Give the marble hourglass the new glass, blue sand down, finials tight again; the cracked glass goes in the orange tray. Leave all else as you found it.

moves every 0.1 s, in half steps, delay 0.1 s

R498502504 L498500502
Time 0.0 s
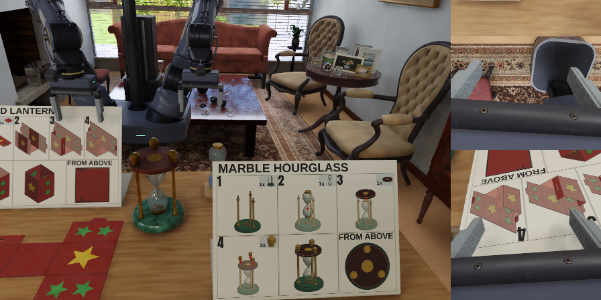C527 R396590473500600500400500500110e352514539 L482591503500600500400500500110e480507580

R498496504 L498496502
R498484502e515494485 L498484504e503486482
R498470502e515476485 L496468504e503468482
R496456504e515466485 L496456502e503458482
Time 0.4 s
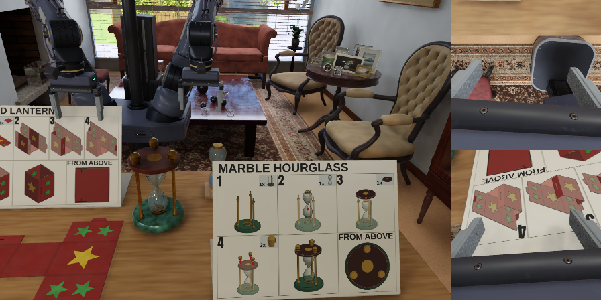C527 R397587473500600500400500500110e352513539 L482588503499600500400499500110e480506580

R496448504e514466487 L496448502e501458484
R498450502e514466487 L498450502e501458482
R498458502e515468485 L498456504e503458482
R498462504e515470483 L498462504e503460480
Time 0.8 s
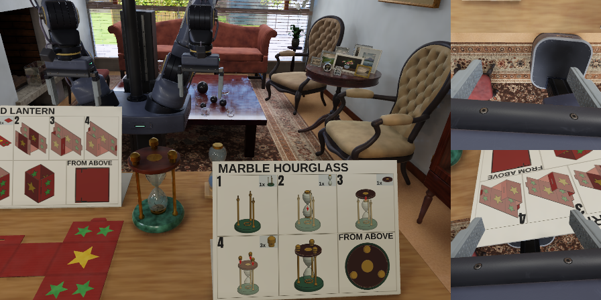C527 R396577473500600500400500500110e352503539 L482579503499600500400499500110e480497580

R498462504e515468483 L496460502e503460480
R496460504e515468485 L496458502e503458480
R496464502e517470483 L498464502e503460478
R498472502e517470481 L498472502e503460476
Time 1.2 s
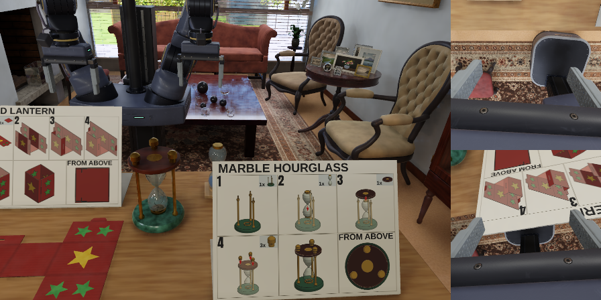C527 R396568473500600500400500500110e352494539 L482569503499600500400499500110e480488580

R498488504 L496488504
hold
hold
hold
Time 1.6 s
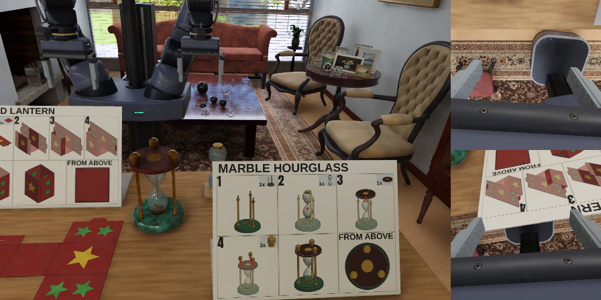C527 R396565473500600500400500500110e352489539 L482566503499600500400499500110e480482580

L498498502
hold
hold
R496502506 B502501500
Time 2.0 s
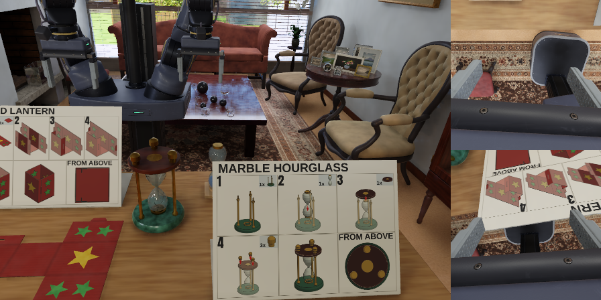C527 R396565473500600500400500500110e352489539 L482566503499600500400499500110e480482580

R494502510 B503502500
R494502512 B504502500
R492500514 B505503500
R489498518 B507503500
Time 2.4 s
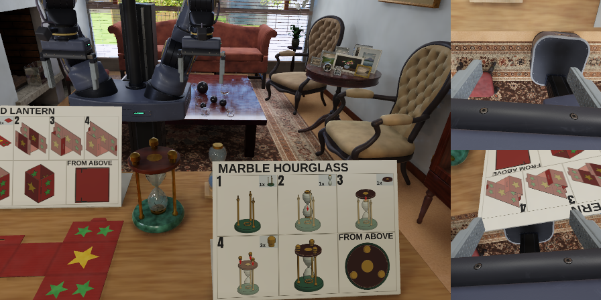C527 R397565473500600500400500500110e352489539 L483566501499600500400499500110e480482579

R491500520 B507504499
R491500524 B508504499
R489498528 B509505499
R489498530 B510505499
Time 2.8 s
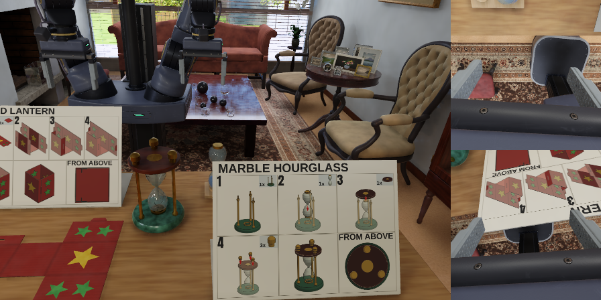C527 R396565472500600500400500500110e352487538 L484566497500600500400500500110e482482576

R491498532 B511506500
R491498534 B513507501
R489500532 B514507501
R487502530 B515507501
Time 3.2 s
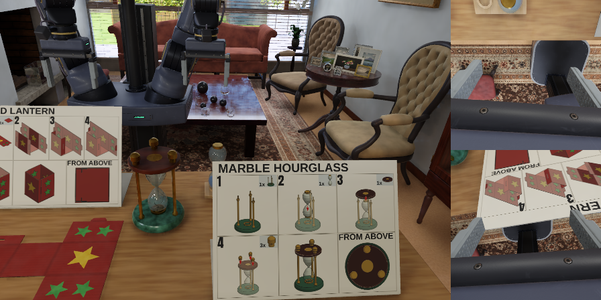C527 R396565473500600500400500500110e351484539 L487566493499600500400499500110e484482572

R483500531 B516507500
R483500533 B515507500
R483500535 B515507500
R485500535 B515508500
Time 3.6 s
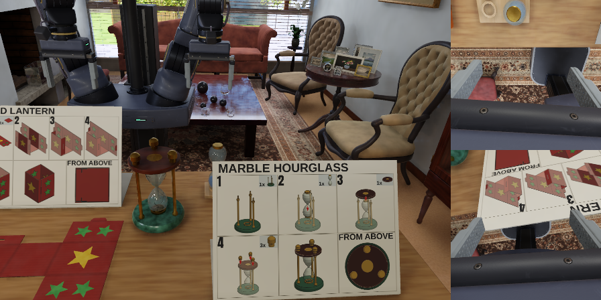C527 R396565473500600500400500500110e351483537 L490566486499600500400499500110e487482566

R485500533 B515508500
R485502531 B515507500
R483502533 B515507500
R483502531 B515507500
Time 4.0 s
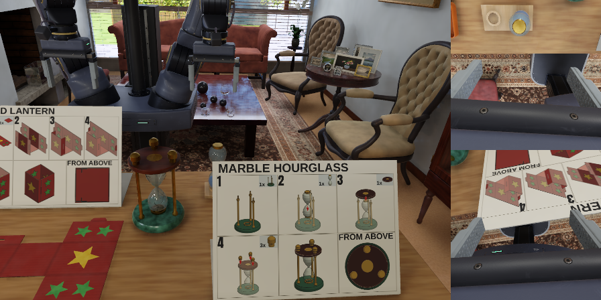C527 R396565473500600500400500500110e350481536 L493566480499600500400499500110e491482560

R485500531 B514507500
R487500530 B513507500
R487500530 B513507500
R487500528 B512506500
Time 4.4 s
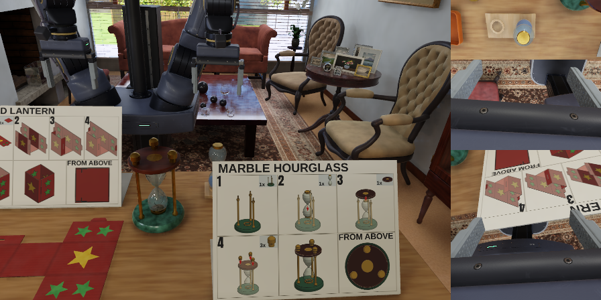C527 R396565473500600500400500500110e349481535 L496566474499600500400499500110e494482554

R487502526 B511506500
R487500526 B511505500
R491500522 B510505500
R491502520 B508504500
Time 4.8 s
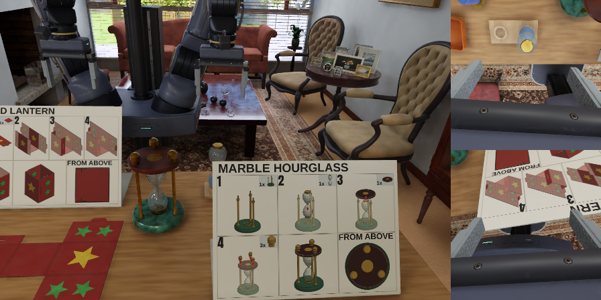C527 R396565473500600500400500500110e348480534 L498566469499600500400499500110e496482549

R493502518 B507504500
R493500516 B506503500
R494500512 B505502500
R496500510 B503501500
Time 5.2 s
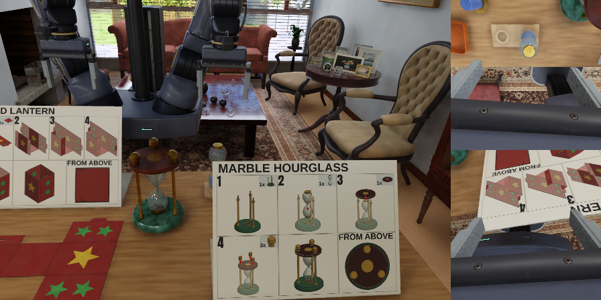C527 R396565473500600500400500500110e348481534 L500566466499600500400499500110e498482545

B502501500
R500502506
hold
hold
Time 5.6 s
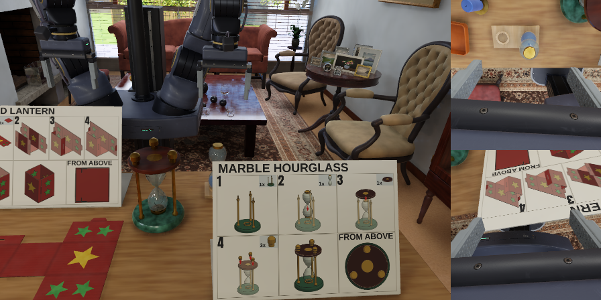C527 R396565473500600500400500500110e348481534 L500566466499600500400499500110e498482544

R498500504
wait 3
R498502504 L484506497500516500500
L468508491500532500500
L462510487500538500500
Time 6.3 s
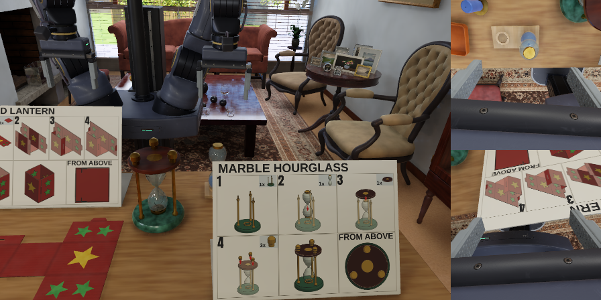C527 R396565473500600500400500500110e348481534 L499566465499600500400499504110e498482544

L464510489500536500500
L464510489500536500500
L464508487500538500500
L466510487500538500500
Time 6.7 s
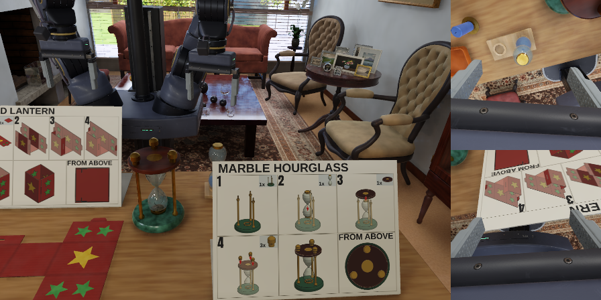C527 R396565473500600500400500500110e348481534 L491568462500600501405500532110e499483539

L466512487498538500500
L468510487498536500500
L468508487500536500500
L466508487500536500500
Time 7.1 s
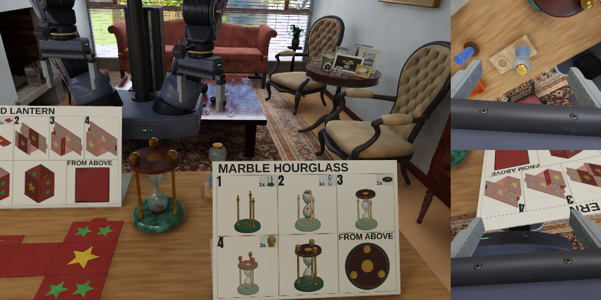C527 R396565473500600500400500500110e348481534 L484570458500600500418500557110e499483534

L466508489500536500500
L466508489500536502500
L466510487500538502500
L466510487500538500500
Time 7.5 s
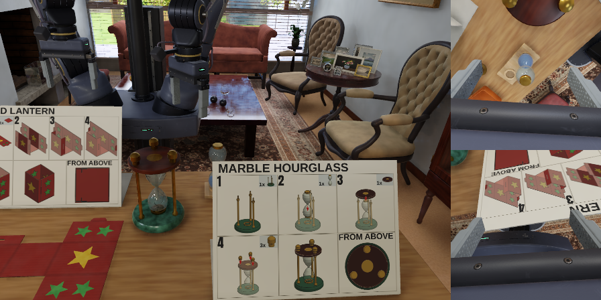C527 R396565473500600500400500500110e348481534 L477572455500600501437499577110e498484529

L466510487498538500500
L466510487498536500500
L466510487500536500500
L466508487500538500500
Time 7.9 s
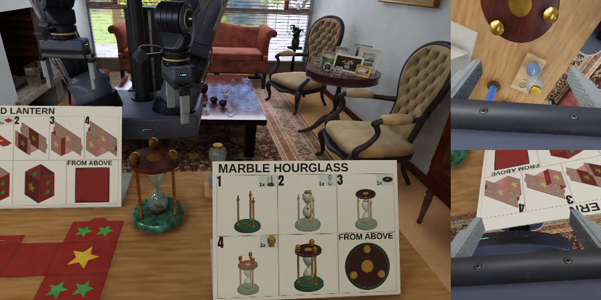C527 R396565473500600500400500500110e348481534 L470574451500600501460500592110e497485523

L470508489500534500500
L482506495498520500500
hold
hold
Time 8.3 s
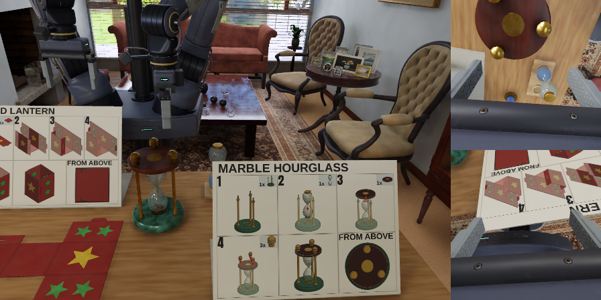C527 R396565473500600500400500500110e348481534 L464576448500600501482499598110e496487517

hold
L500500502
hold
L498502504500508500495
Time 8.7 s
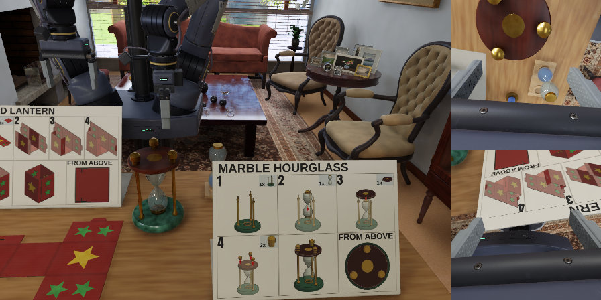C527 R396565473500600500400500500110e348481534 L464576448500600500483500599110e496486518

L494506506500524500500
L492508508500534500490
L492510508500536500500
L494510508500536500495
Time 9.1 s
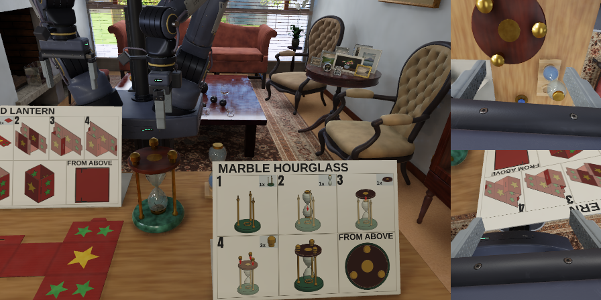C527 R396565473500600500400500500110e348481534 L463577449500600500501500600100e497487517

L494510508500538500500
L492510508500538500495
L492510508500536500500
L494510506500536500495
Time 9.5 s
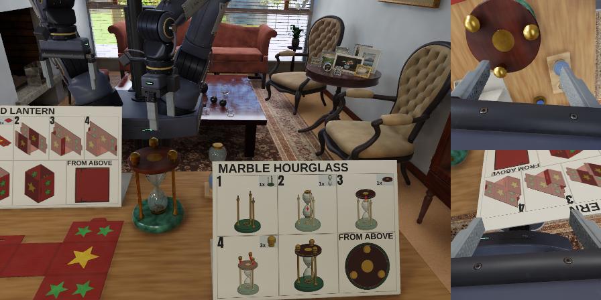C527 R396565473500600500400500500110e348481534 L461579450500600501529499596090e497487516

L494510508500536500500
L494510508500538500495
L494510508500536500500
L494510508500536500495
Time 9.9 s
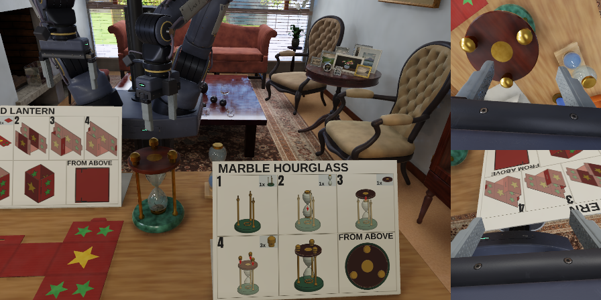C527 R396565473500600500400500500110e348481534 L460581450501600501554499584080e498488515

L492508506500536500500
L492508506500536502495
L494510506500536502500
L494510506498538500495
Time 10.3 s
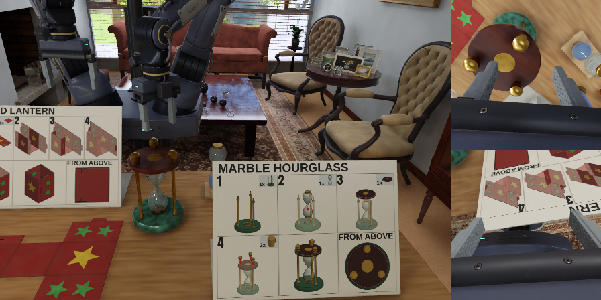C527 R396565473500600500400500500110e348481534 L458583451500600501575499567070e499489513

L492508506498536500500
L492508508500536500495
L494510508500536500500
L494510508500536500495
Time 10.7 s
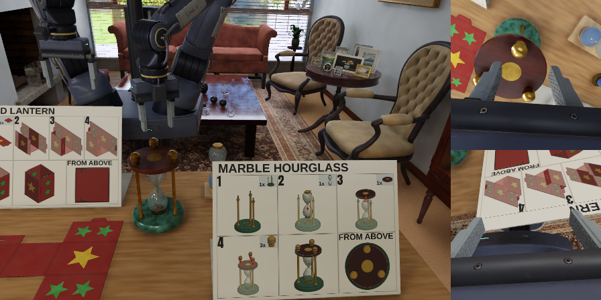C527 R396565473500600500400500500110e348481534 L457585452501600500590499544060e500490512

L492508508500536500500
L492508508500536500495
L492510508500538500500
L494510508500538500495
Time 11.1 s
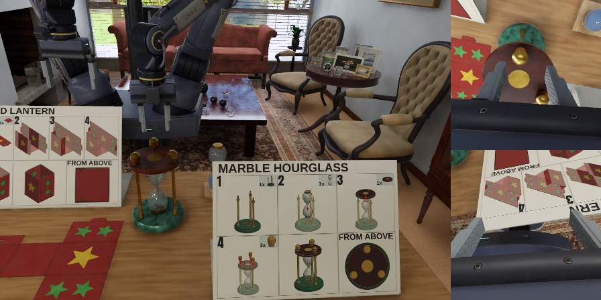C527 R396565473500600500400500500110e348481534 L455586453501600500599499517050e500491511

L494510508500536500500
L496506506500528500500
L498502504
hold
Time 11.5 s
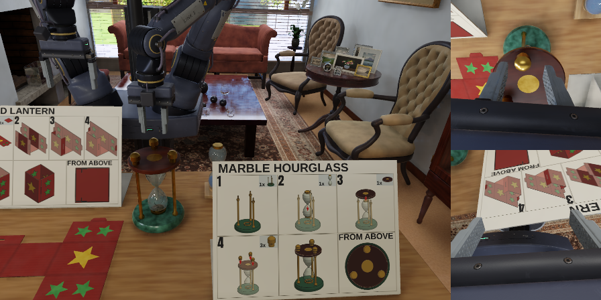C527 R396565473500600500400500500110e348481534 L454588454501600500600499494045e501492509

hold
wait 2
L500502506
hold
hold
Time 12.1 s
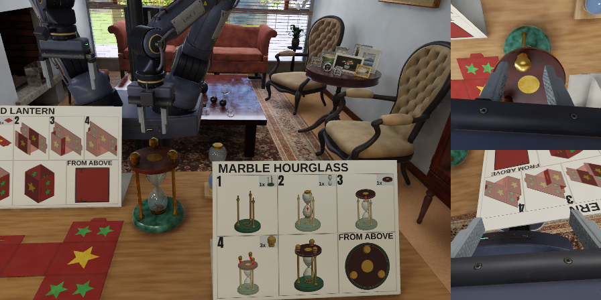C527 R396565473500600500400500500110e348481534 L454588454501600500600499494045e501492509

hold
L498510502500512500503
L496522502500524500496
L496528502500526502500
L498528502500526502495
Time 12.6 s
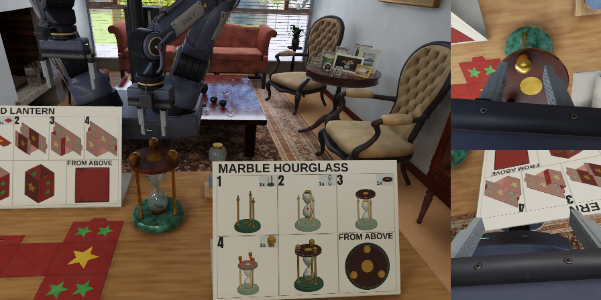C527 R396565473500600500400500500110e348481534 L454590454501600500599499486045e501493507

L498528502498526500500
L498528502498526500491
L498528500500528500500
L498526500500526500500
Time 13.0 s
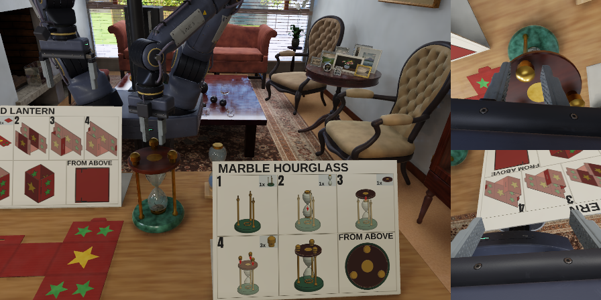C527 R396565473500600500400500500110e348481534 L453596454500600500594500467038e502496504

L498516502
L498506504500504500500
L500500504
hold
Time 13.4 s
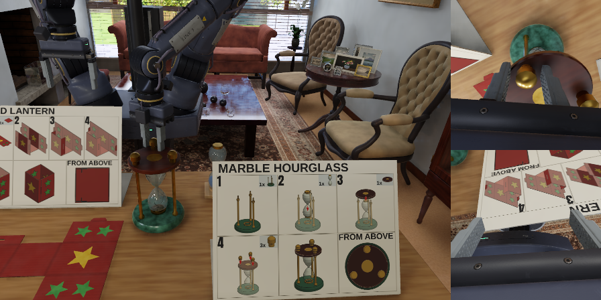C527 R396565473500600500400500500110e348481534 L453600454500600500590500456038e503498501

L500500502498500500462
hold
L500500504500500500500
hold
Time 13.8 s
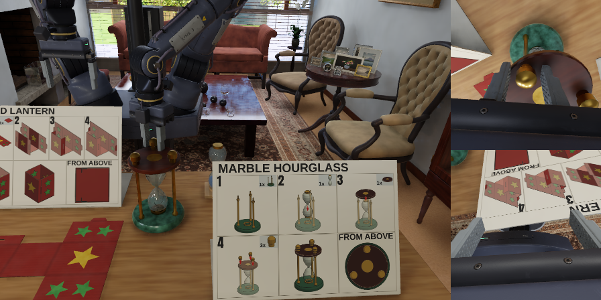C527 R396565473500600500400500500110e348481534 L453600453501600499590499455038e503498501

hold
hold
hold
hold
L498502502500478500500
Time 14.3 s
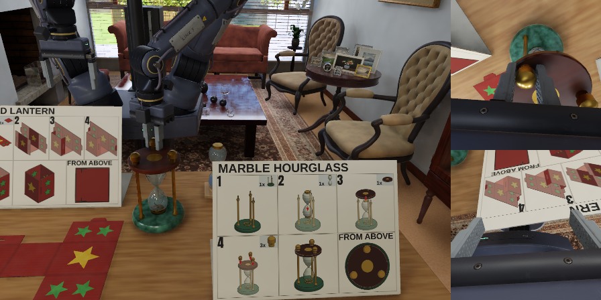C527 R396565473500600500400500500110e348481534 L453600454501600500590499455024e503498501

L498502502500456500500
L498502502500446500500
L498500502500444500500
L498502502500446500500
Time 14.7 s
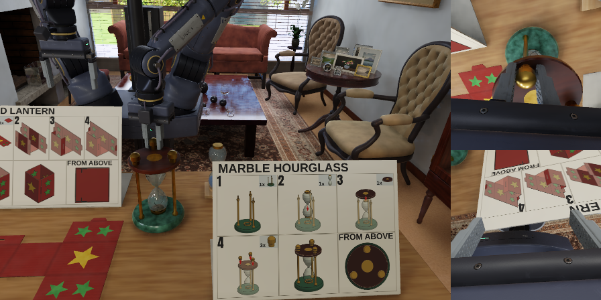C527 R396565473500600500400500500110e348481534 L453600454501600500599499485024e501497501

L498502502500446500500
L498502502500446500500
L498502502500452500500
L498502502500470500500
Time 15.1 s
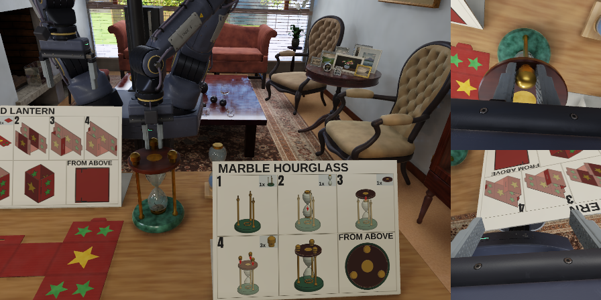C527 R396565473500600500400500500110e348481534 L453600453501600500597499525024e499495502

hold
hold
L498502504500484500500
L498502506500464500500
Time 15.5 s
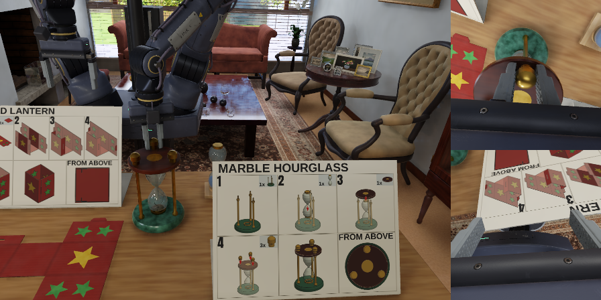C527 R396565473500600500400500500110e348481534 L453600453501600500594499535024e498494503

L498502506500440500500
L498502506500416500500
L498502506500404500500
L498502504500402500500
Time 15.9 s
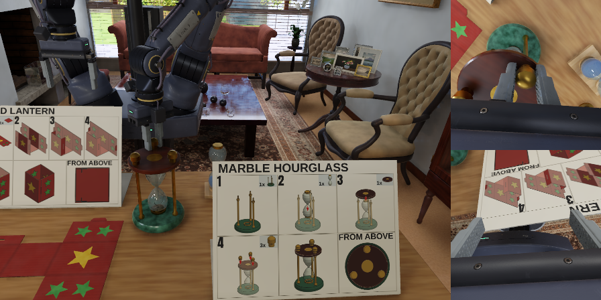C527 R396565473500600500400500500110e348481534 L453600453500600501565499576024e495493504

L498502504500402500500
L500502504500404500500
L500502506500400500500
L500502506500400500500
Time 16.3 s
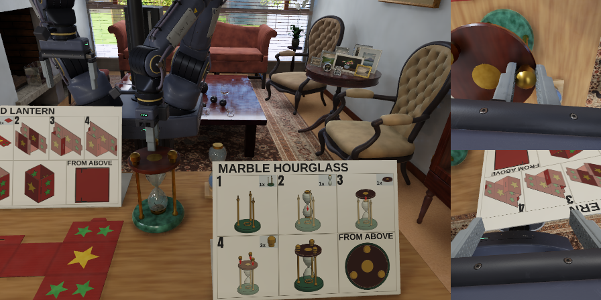C527 R396565473500600500400500500110e348481534 L453600453500600501497499600024e491490505

L500502506500402500500
L500502506500402500500
L500502506500404500500
L500502508500408500500
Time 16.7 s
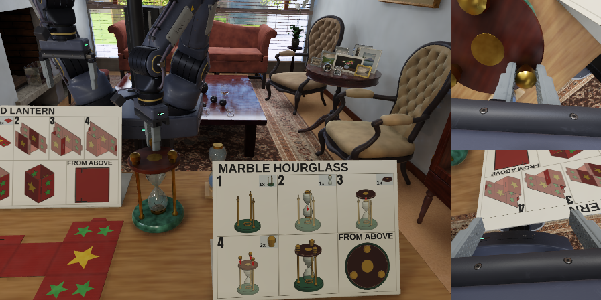C527 R396565473500600500400500500110e348481534 L453600453499600500431499572024e486488506

L500502508500444500500
L498502508500478500500
hold
hold
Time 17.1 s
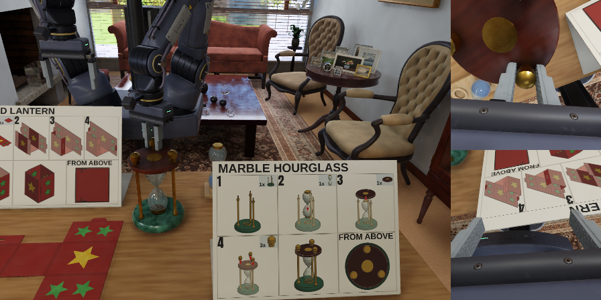C527 R396565473500600500400500500110e348481534 L453600453499600500410500544024e483487507

L500500508502486500500
L500500508502466500500
L498500508502438500500
L498500508500416500500
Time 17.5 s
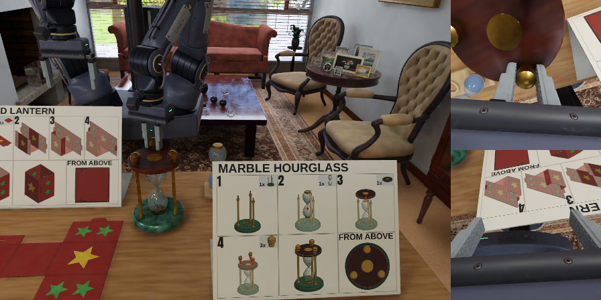C527 R396565473500600500400500500110e348481534 L454600453499600500404499527024e482487508

L498500508500408500500
L498500508502404500500
L498500508502404500500
L498500508500404500500
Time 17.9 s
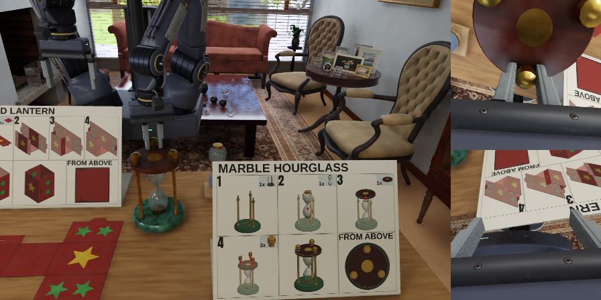C527 R396565473500600500400500500110e348481534 L454600453500600500409500459024e477486509

L496500508500402500500
L496500508500404500500
L496500506500404500500
L496500506500402500500
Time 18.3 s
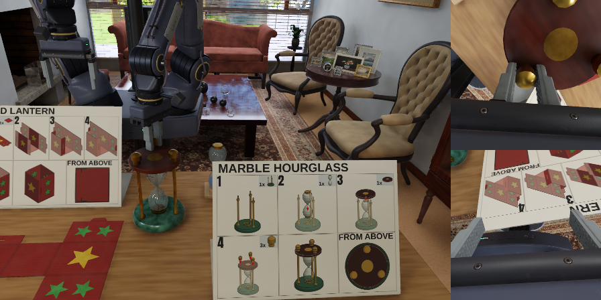C527 R396565473500600500400500500110e348481534 L454599454500600500459500409024e471485510

L496500504500404500500e465510479
L496500504500404500500
L496500504500404500500
L496502502500406500500
